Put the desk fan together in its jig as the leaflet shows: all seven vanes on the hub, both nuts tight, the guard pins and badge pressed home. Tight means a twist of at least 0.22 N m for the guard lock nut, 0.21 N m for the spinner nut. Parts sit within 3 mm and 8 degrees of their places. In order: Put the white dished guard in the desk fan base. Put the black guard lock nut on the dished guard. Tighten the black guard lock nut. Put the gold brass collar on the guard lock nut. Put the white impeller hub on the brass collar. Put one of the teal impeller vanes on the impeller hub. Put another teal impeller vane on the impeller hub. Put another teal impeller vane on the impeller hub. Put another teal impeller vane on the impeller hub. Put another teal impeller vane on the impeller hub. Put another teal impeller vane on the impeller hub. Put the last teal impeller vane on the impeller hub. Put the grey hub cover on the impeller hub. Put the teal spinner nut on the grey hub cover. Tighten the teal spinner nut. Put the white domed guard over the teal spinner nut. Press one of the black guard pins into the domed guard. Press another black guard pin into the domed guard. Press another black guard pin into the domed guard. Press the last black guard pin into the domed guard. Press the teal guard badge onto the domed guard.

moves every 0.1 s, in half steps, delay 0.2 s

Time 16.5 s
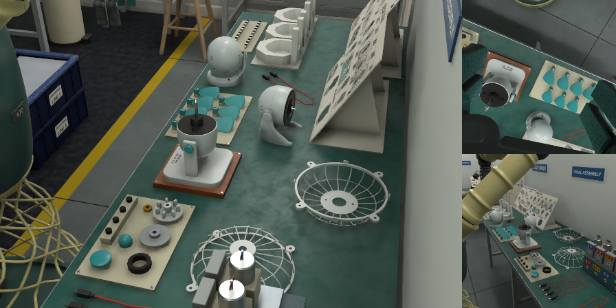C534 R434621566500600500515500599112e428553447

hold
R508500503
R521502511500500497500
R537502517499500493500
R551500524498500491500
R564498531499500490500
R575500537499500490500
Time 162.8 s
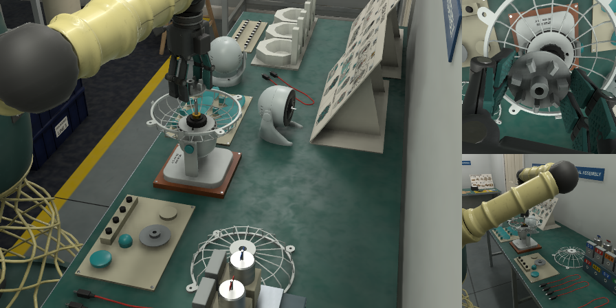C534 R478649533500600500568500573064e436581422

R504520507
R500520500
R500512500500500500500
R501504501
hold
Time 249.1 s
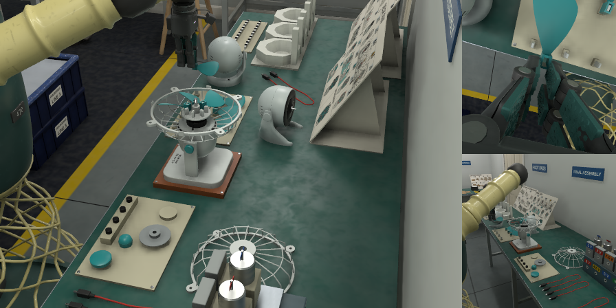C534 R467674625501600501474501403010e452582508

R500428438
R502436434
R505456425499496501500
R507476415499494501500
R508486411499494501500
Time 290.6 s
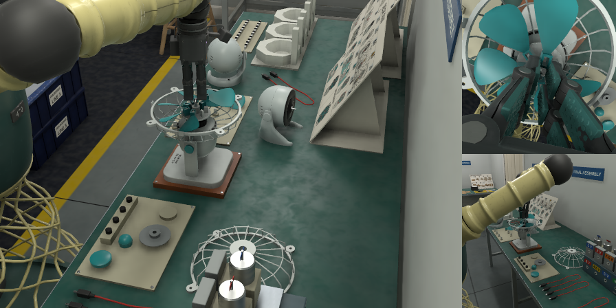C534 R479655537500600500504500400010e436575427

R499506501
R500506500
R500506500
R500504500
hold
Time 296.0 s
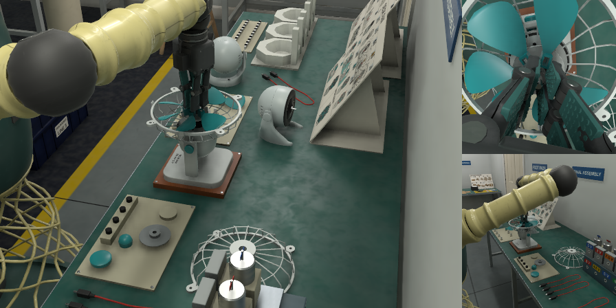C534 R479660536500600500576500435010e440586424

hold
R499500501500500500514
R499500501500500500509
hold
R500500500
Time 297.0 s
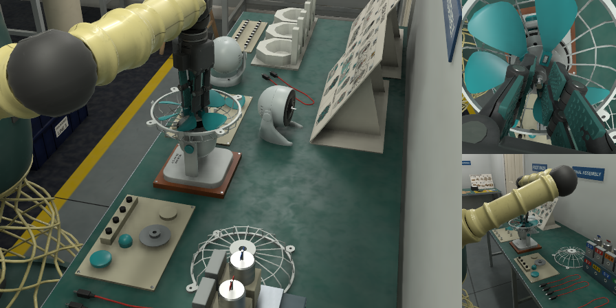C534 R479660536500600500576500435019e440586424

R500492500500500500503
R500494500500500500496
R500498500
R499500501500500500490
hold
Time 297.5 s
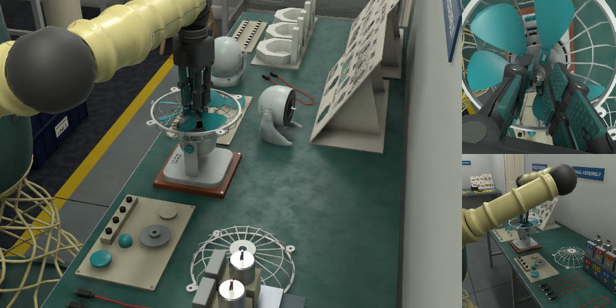C534 R479658536500600500576500435019e440585424

hold
hold
hold
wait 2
R500500500500500500503
R500500500500500500503
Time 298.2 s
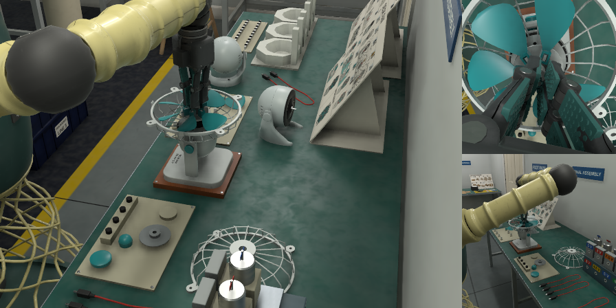C534 R479658536500600500576500435008e440585424

R500500500500500500497
hold
hold
hold
hold
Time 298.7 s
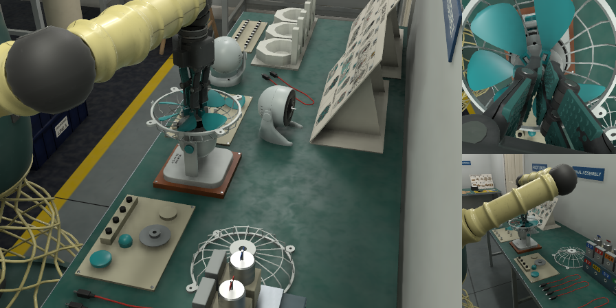C534 R479658536500600500576500435005e440585424

hold
R501504501
R501508501
R499508501
R497504500
hold
R500502500
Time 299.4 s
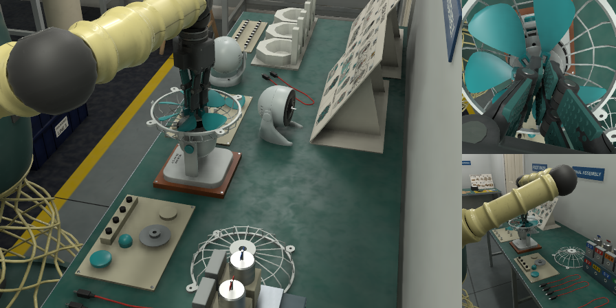C534 R479659536500600500576500435005e440585424

R500504500
R500504500
R499504501
hold
R499504501
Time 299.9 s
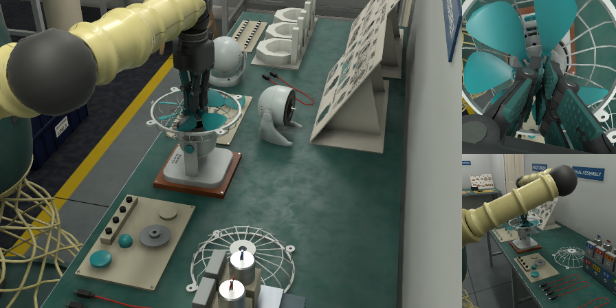C534 R479660536500600500576500435005e440586424

R500506500
hold
R500500500
hold
hold
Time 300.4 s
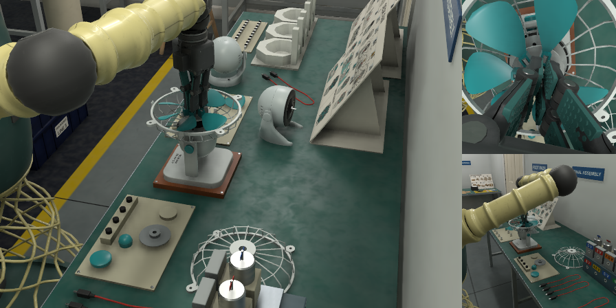C534 R479660536500600500576500435005e440586424

hold
hold
hold
hold
hold
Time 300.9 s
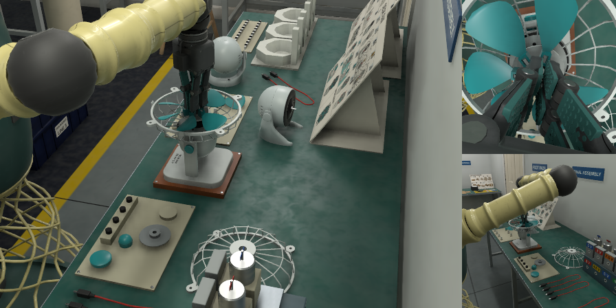C534 R479660536500600500576500435005e440586424

hold
hold
R499486501500500500504
R498472504500500500507
R498458507
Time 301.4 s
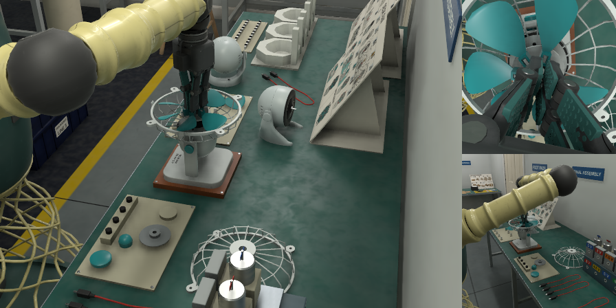C534 R479660536500600500576500435005e440586424

R501454513500504500503
R504462531500514500500
R506478551500522500500
R507492567500530500500
R504502575500534500500
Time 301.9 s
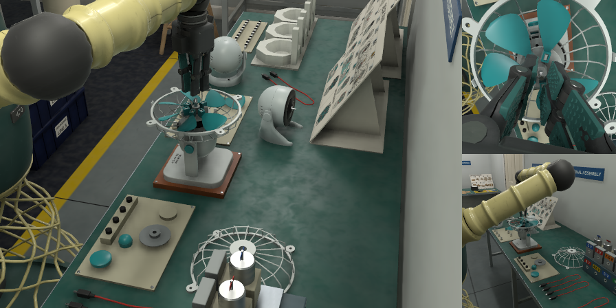C534 R479649541500600500571500430015e440579430

R504504575500536500500
R502504574500536500504e519488569
R504504575501536499500
R505504577501536499504
R505504580501536499500
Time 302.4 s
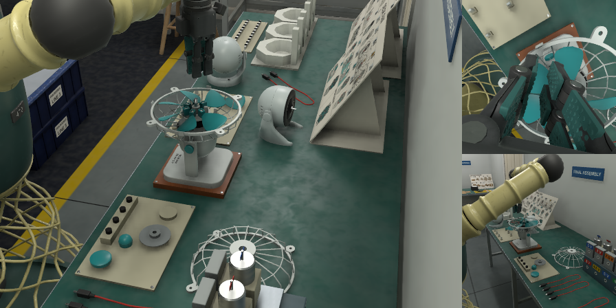C534 R481650559499600499547500412017e444575446

R503504581501534499500
R505506580501534499500
R505510577500534500500
R504520575500532500500
R505532574501528499505
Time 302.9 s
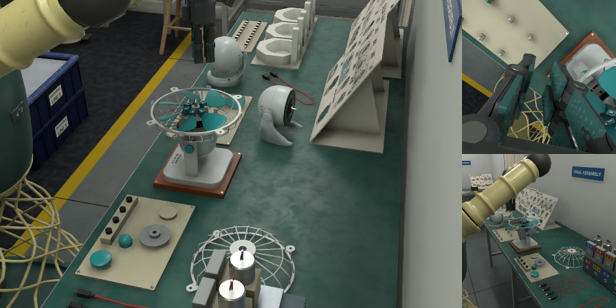C534 R482651581500600500515500401021e447571468

R508546571501524499500
R511556571501520499500
R511564574501518499497
R509568573501518499500
R508566568501516499500
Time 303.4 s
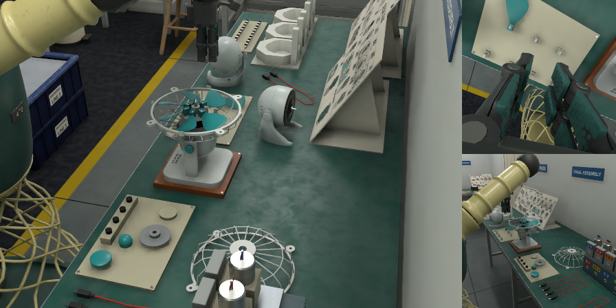C534 R484663604500600500487500401026e451576495

R508566563501514499500
R508574541501510499500
R506580522501506499500
R503574506
R496562498
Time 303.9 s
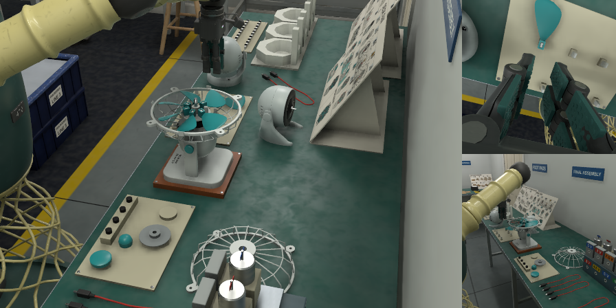C534 R487683619500600500474500403022e454588511

R496548498
R500534500
R500516500
R500504500
hold
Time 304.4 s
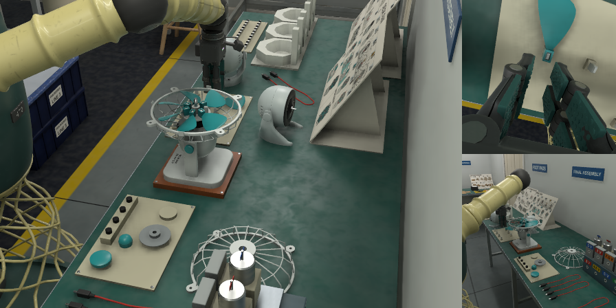C534 R487696620500600500474500404022e456594512

hold
R500502497
R500506497
R500510497
R499512499
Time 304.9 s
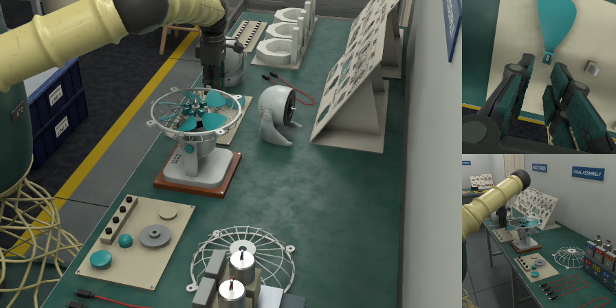C534 R487697619500600501474501404022e456594512

R499512499
R497510500
R497510500
R499508499
hold
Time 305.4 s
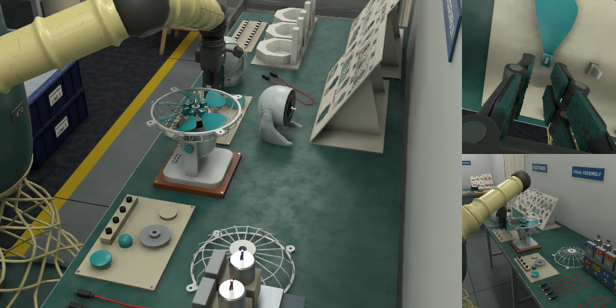C534 R486700619500600501474501404022e456596512

R500500500
hold
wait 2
R500500500500500500491
hold
hold
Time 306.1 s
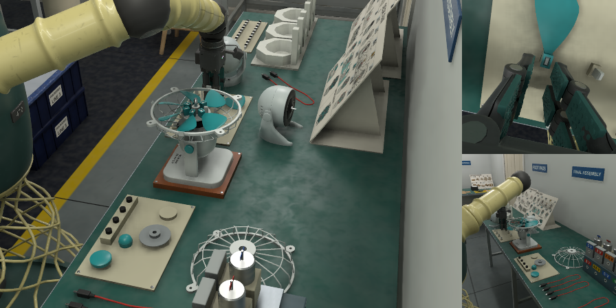C534 R486701619500600501474501404022e456596512

hold
R500500500500500500495
hold
hold
hold
